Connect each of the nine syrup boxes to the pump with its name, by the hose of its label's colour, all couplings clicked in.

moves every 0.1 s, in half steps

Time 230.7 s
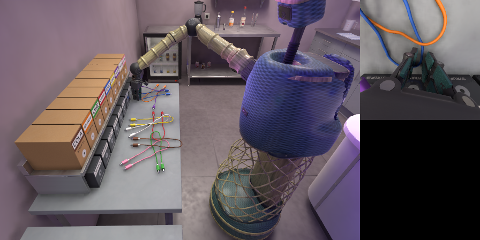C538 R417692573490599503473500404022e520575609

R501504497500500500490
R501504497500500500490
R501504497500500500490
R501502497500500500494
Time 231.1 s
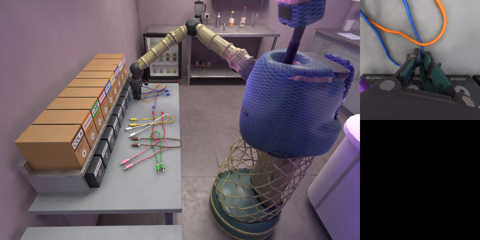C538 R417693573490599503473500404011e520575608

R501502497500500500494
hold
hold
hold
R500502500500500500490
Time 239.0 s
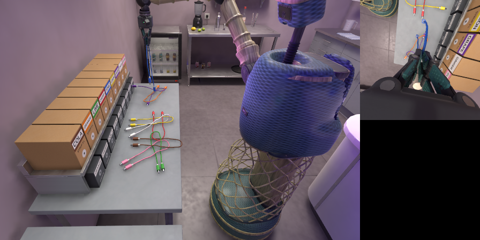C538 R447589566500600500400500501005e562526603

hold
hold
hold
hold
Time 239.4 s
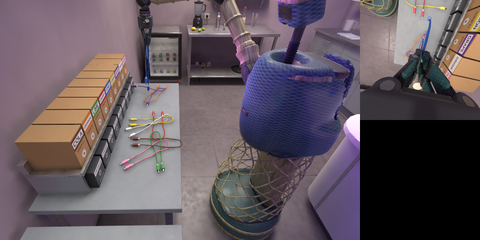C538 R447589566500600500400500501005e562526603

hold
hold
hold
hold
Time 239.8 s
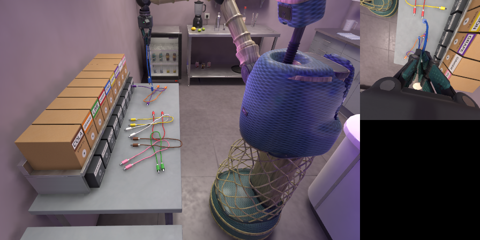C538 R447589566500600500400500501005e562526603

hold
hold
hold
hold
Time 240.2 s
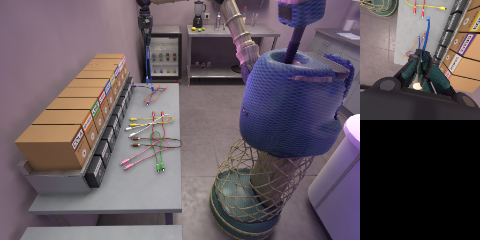C538 R447589566500600500400500501005e562526603

hold
hold
hold
hold
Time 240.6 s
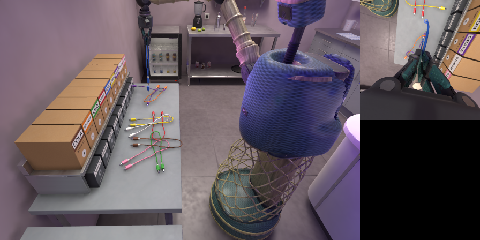C538 R447589566500600500400500501005e562526603

hold
hold
hold
hold
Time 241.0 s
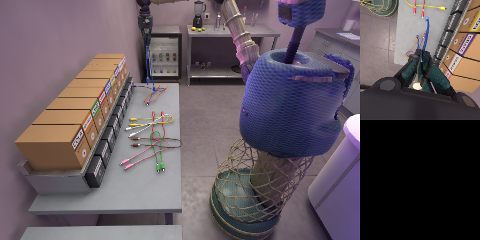C538 R447589566500600500400500501005e562526603

hold
hold
hold
hold
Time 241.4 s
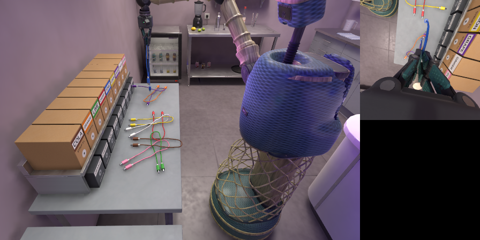C538 R447589566500600500400500501005e562526603

hold
hold
hold
hold
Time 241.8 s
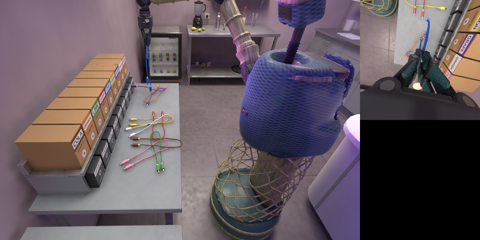C538 R447589566500600500400500501005e562526603

hold
hold
hold
hold
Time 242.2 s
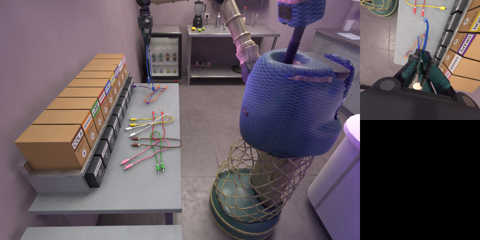C538 R447589566500600500400500501005e562526603

hold
hold
hold
hold
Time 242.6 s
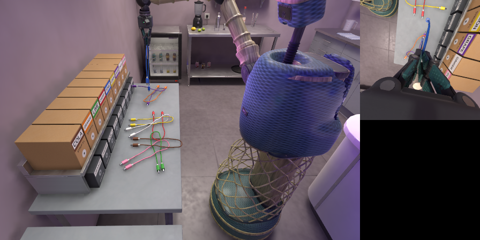C538 R447589566500600500400500501005e562526603

hold
hold
hold
hold
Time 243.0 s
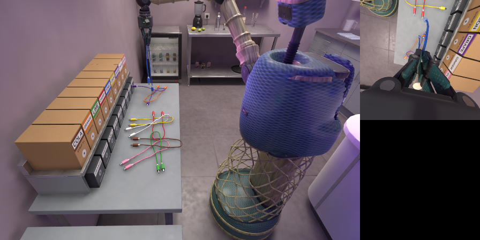C538 R447589566500600500400500501005e562526603

hold
hold
hold
hold
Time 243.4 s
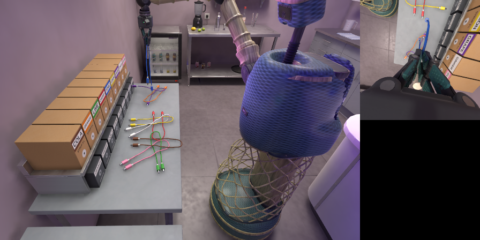C538 R447589566500600500400500501005e562526603

hold
hold
hold
hold
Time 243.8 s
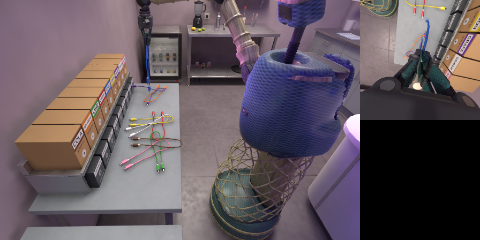C538 R447589566500600500400500501005e562526603

hold
hold
hold
hold
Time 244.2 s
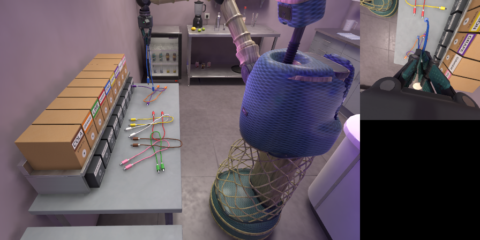C538 R447589566500600500400500501005e562526603

hold
R527508473501500489500
R554516445501502477500e495486477
R567518428502506474500e495482472
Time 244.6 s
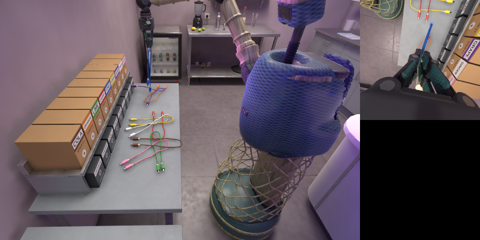C538 R451590562505600500400505501005e562524600

R574522422502508472500e497480471
R579526425502508472500e495480470
R578532427502510472500e493482471
R575544438502510472500e488488476
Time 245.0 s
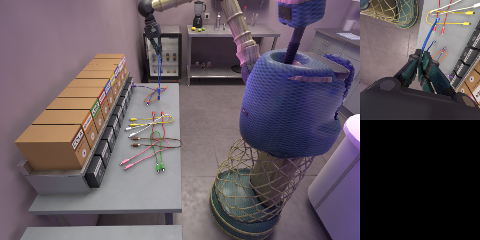C538 R469597544527596501404527508005e561520594

R570562455502508474500e485498486
R553580487503510482500e489510506
R534592521502510493500e495520523
R517592547502510499500e498526532
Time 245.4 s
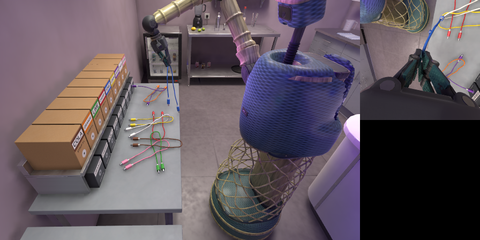C538 R481613541539592501409538516005e559521594

R507588561504510501500e494528535
R502584565504510501500e492528534
R498584568504510501500e493530532
R500580571505508503500e493532532
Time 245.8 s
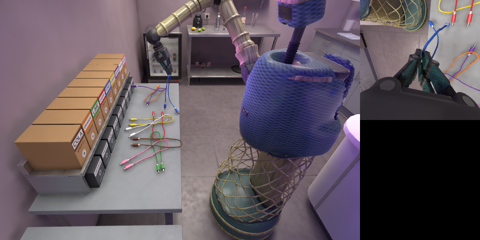C538 R482633555539592500411538524005e558528602

R501578575505508503500e498532534
R499576576505510509500e507530536
R497576576505510515500e517528541
R496574575504510518500e522528541
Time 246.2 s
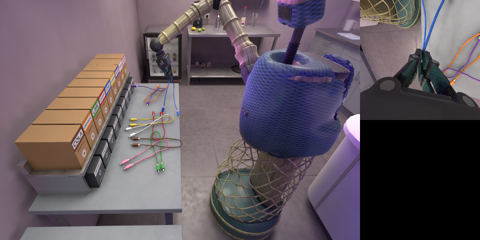C538 R481650572534594500411532531005e559535610

R494574573504508520500e519530540
R493578571504508520500e518532538
R493580569502510520500e513534536
R492584566502510518500e508536533
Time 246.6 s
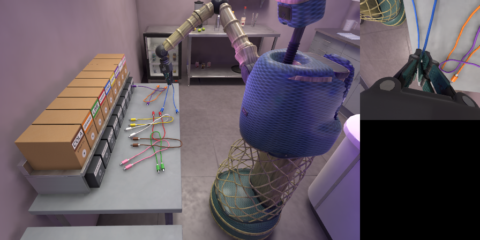C538 R480668588521598500410520538005e562543619

R490586560502508518500e503538530
R489584550502506520500e490518509
R490574541502506520500e480500490
R493556530502504518500
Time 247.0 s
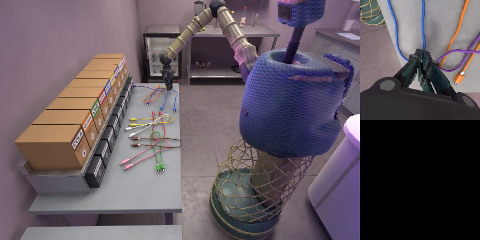C538 R478687600508600499410508544005e560548622

R493538519502502518500e494498494
R497516509502500512500e495492491
R498504501e496494493
R497504499e497498499
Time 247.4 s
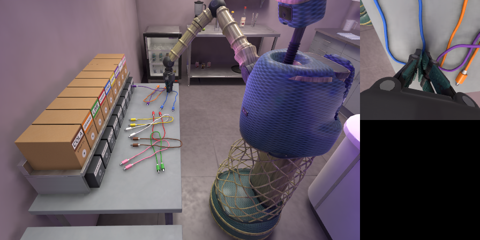C538 R478692603500600500410500544005e559548621

hold
hold
R498502501499500503523
hold
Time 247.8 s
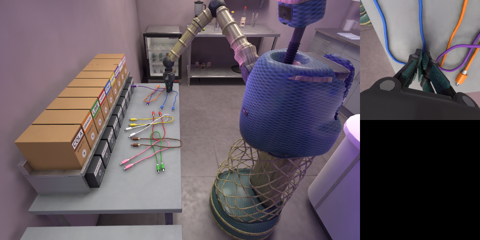C538 R477692603500600500410500544005e559547621

R499502498
hold
hold
hold
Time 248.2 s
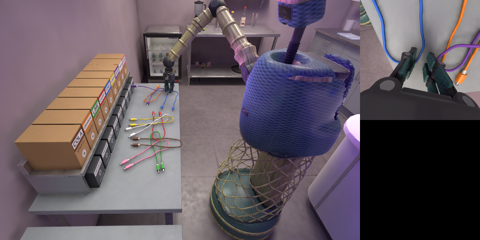C538 R477692603500600500410500544026e559547621

hold
R504466499500500500500e502458468
R507426496500500500516e509418436
R495400472500502500500e518420438
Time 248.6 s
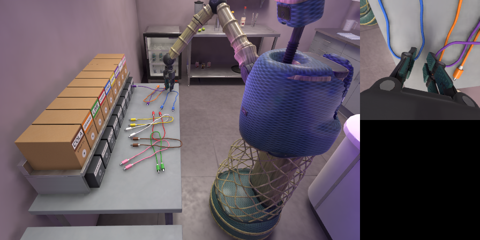C538 R478685604500600500410500544031e560538614

R482402443500506500500e515444453
R459432417500510500500e479466452
R437468400500514500500e440484444
R427494395499514498500e421496437
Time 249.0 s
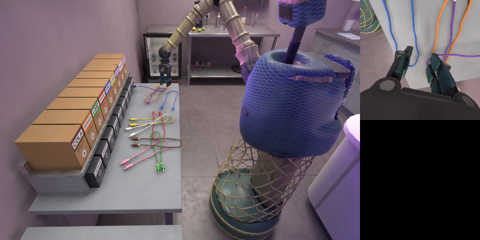C538 R469669587499600501414499551044e555529601

R426506400497514499500e418502434
R429512407498514501500e421510437
R433518416501510502500e426518444
R448536449499506503500
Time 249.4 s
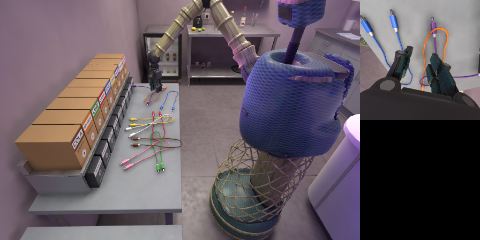C538 R454672567500600501419500559044e537530587

R467548489498504501500
R484536509
hold
hold
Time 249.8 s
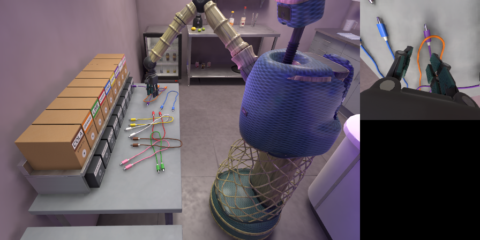C538 R449680566501600500420501560044e531535585

hold
R503518497501498502478
R506538498
R506544498500494500500e482522508
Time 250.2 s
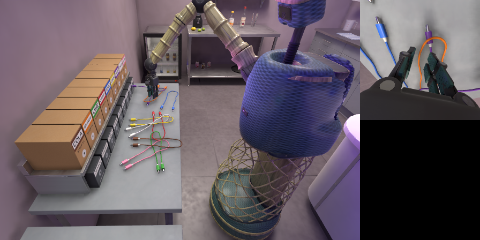C538 R450683565500600500419500559022e529536584

R506540498500488500500
R504536499
R501526497
R499514498
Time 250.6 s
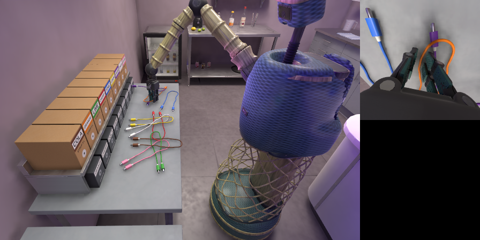C538 R450691565500600500416500555022e525541585

R499504498
hold
R502498499500500500478
R499498498
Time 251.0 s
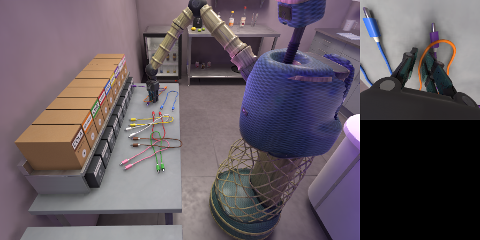C538 R450692565500600500416500555022e524541585

hold
hold
hold
hold
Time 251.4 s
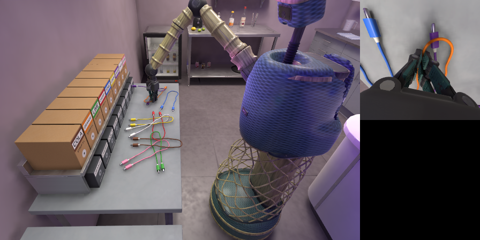C538 R450692565500600500416500555004e524541585

R501462497500498500500e524484509
R502424493500494500500e543464511
R504406472500490500500e544456501
R502408447500486500500e536456487
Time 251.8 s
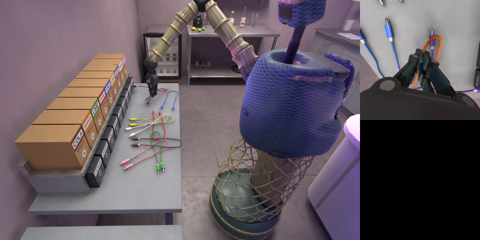C538 R451676561499600500414499550004e532535586

R498416429502486499500e528460474
R501422424499486498500
R503416432499484498500
R505408442500484500500e534466487
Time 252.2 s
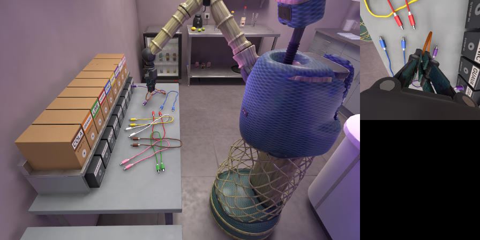C538 R450658546499600501408499540004e538526580

R504400453500484500500e539470498
R505396463499484498500e541472504
R504394472499484498500e542476506
R503394478500484500500e542478508
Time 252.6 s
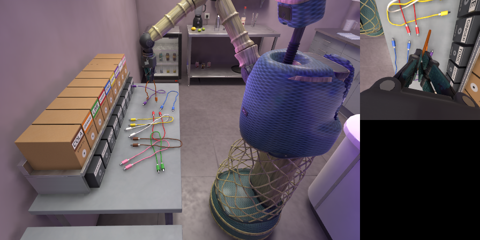C538 R451635538499600500404499528004e547519580

R505392482500482500500e540480508
R505390484499482498500e538482507
R504392486499484498500e533484504
R505392482500484500500e530484501
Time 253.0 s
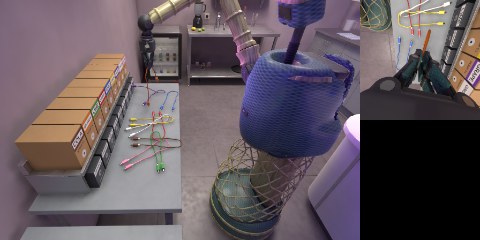C538 R452614535499600500401499517004e556515582

R505394475500482500500e525484494
R506400465502482499500e516484484
R503410442502482499500e504484472
R501426424499482498500e494484460
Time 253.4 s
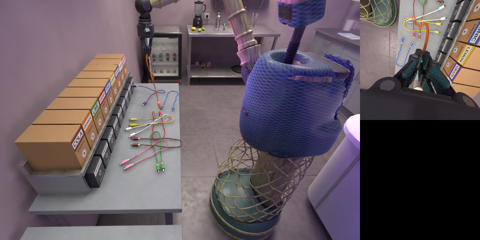C538 R453589525499600500400499501004e560511578

R501450410499482498500e485486452
R501468397500482500500e477488447
R501484391500482500500e472490444
R500496389500482500500e469494443
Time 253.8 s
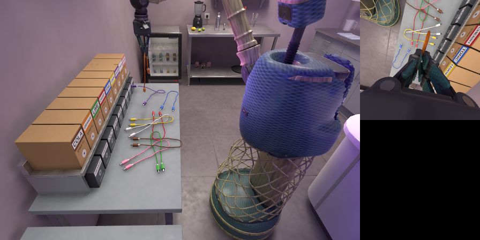C538 R453583502500600501401500487004e555508566

R498500389498480501500e469496441
R498502389498480501500e468500439
R498500389498482501500e467500437
R498500389498482501500e467502437
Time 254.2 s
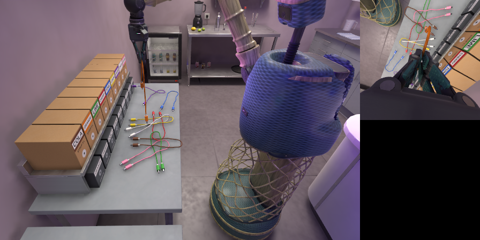C538 R453583478500600500404500473004e548508552

R498500389498482501500e467504435
R501502391500480500500e468508433
R499500391500480500500e469510430
R499500398498482501500e472512433
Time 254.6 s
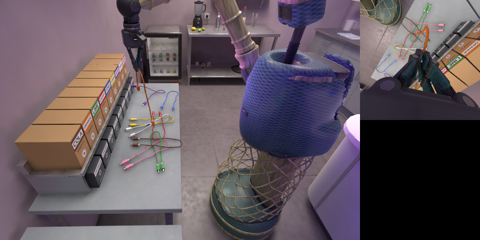C538 R452583453500600501409501459004e541509536

R499500437e483508461
R500500481e495502491
hold
hold
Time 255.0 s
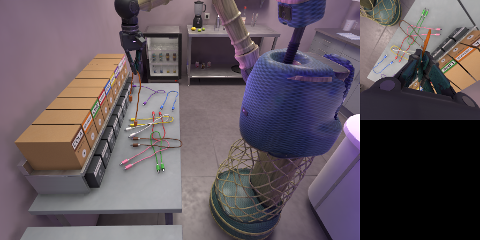C538 R452583449500600500410500457004e539510531

R499500498
hold
R499500498
R498500501
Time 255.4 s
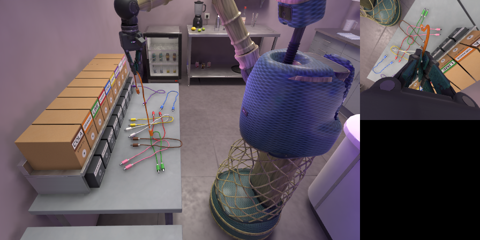C538 R452584448500600500410500457004e538510531

hold
hold
hold
hold
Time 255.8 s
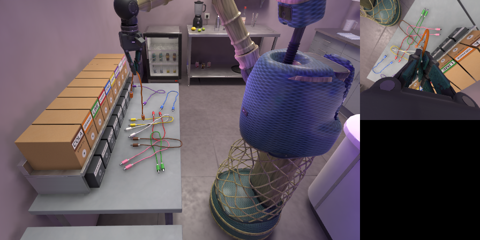C538 R452584448500600500410500457004e538510531

hold
hold
hold
hold
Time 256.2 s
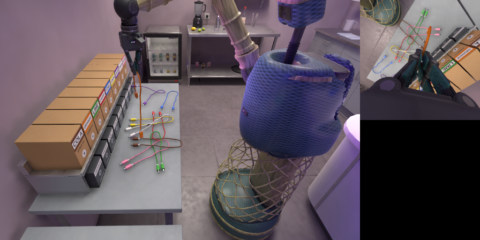C538 R452584448500600500410500457004e538510531

R501500489501498502500
R501500451501490502500
R501500410500484500500e476516436
R498500389502482499500e469524424
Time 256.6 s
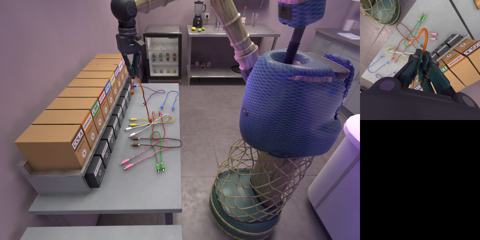C538 R452584435500600500414500449004e536512524

R498502387500482500500e470526419
R499500391498482501500e474528418
R500500393498482501500e478530417
R501504391501480502500e479534414
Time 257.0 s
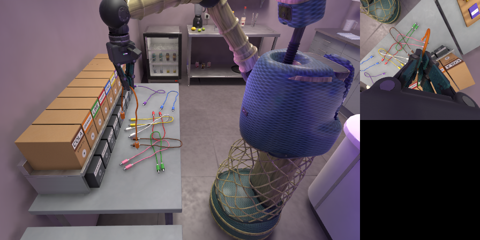C538 R451584411500600500422500438004e530518505

R502512388501480502500e481540414
R507528395498482501500e483542419
R510546407498482501500e484540430
R515570428498482501500e484534450
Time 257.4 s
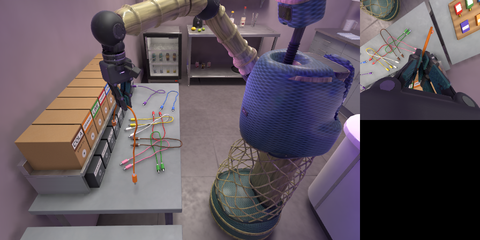C538 R453591388500600501432500427004e525527486

R518588450498482501500e485526471
R521600474498482501500e483518493
R524604490500482500500e482514504
R527606500500482500500e484512509
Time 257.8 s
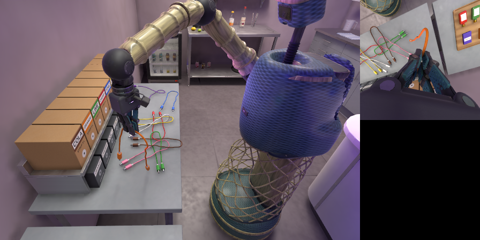C538 R457611383500600500441500419004e522532483

R530604503498484501500e484512509
R535604504500484500500e484514509
R538600507500484500500e485514505
R543598509500484500500e489512504
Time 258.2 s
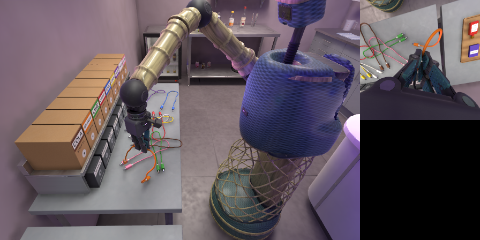C538 R466637384500600500453500411004e518535484

R547596510500484500500e490512501
R554592510500484500500e493510498
R558590511500484500500e494508495
R558590511500484500500e493512490
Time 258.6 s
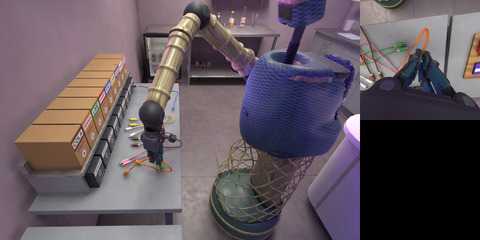C538 R478658387500600500465500406004e516538483

R554592510500484500500e491518486
R549596510500484500500e489526478
R544598507500486500500e490530474
R538592507500488500500e489532472
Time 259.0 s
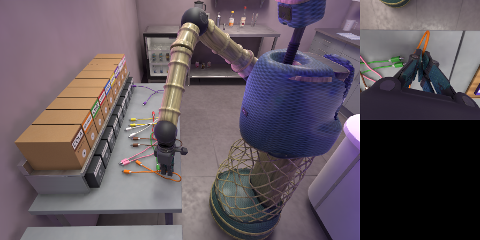C538 R487677388500600500475500403004e514543478

R531584505500488500500
R522566503
R516548503
R508524499
